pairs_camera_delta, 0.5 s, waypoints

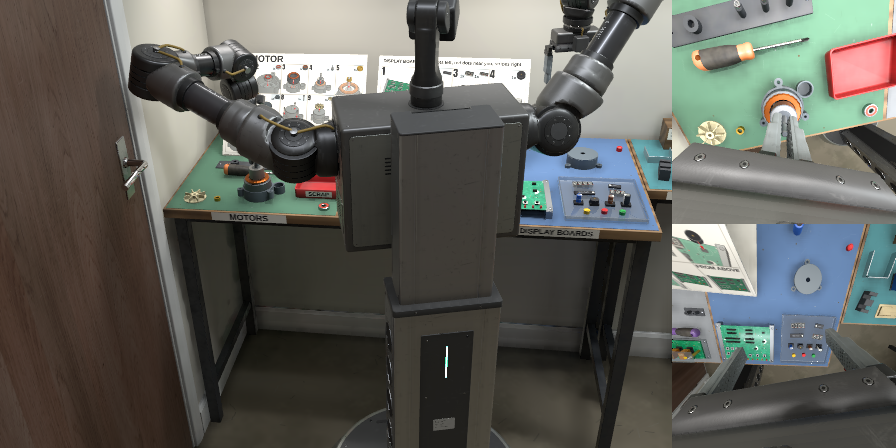R 588 -369 1888, 5 86 51, 99 -9 7, 110. L -211 -168 1966, 12 79 60, 82 26 -51, 9. Base. Camera 962, -4 -86 -51

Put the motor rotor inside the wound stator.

R: position x=+0 y=+0 z=+0 | L: position x=+1 y=+24 z=+14 rotation rx=+0.1 ry=+0.0 rz=+0.0 grip=-3 | base forward=+0 left=+0 turn_left=+0.0
